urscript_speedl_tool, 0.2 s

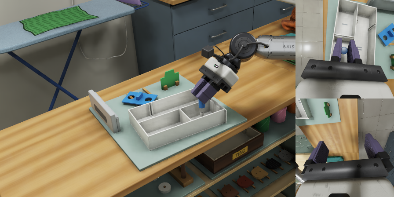R -1 345 1218, -4 99 -16, -54 12 83, 94. L 90 533 851, -73 60 -33, -41 0 91, 17. Base. Camera 640, -6 53 85, 99 11 0

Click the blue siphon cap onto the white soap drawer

speedl(in_tool([0.000, 0.000, 0.000, 0.00, 0.00, 0.00]), a=5) # right
rq_move(0) # right
speedl(in_tool([-0.012, 0.000, 0.009, 0.00, 0.00, 0.00]), a=5) # left
rq_move(255) # left
set_base([0.000, 0.000, 0.00])
